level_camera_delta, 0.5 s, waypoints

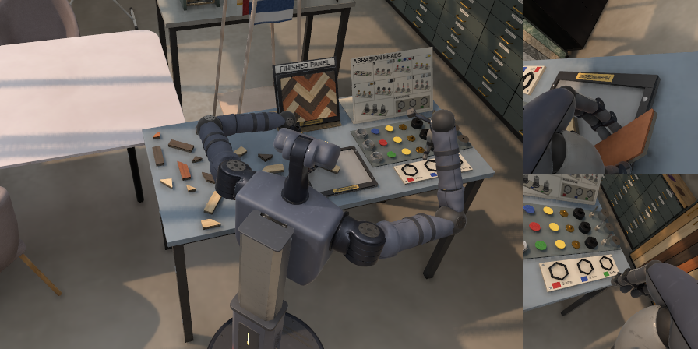R 637 1170 1289, 0 100 0, 52 0 85, 96, tips 15 -12 123, 21 106 124, 4 106 125, -13 107 122, -28 104 102. L 243 1467 1466, 0 100 -1, -90 0 44, 30, tips 16 -24 125, 24 -69 126, 7 -69 125, -10 -42 56, -22 -42 51. Base. Camera 1530, 3 72 69, 100 -5 0

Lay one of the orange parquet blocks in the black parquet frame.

R500500500500500500500t500500500 L544515521501503499486t501482495i499511497m499509497r500500500l500500500 B500500500
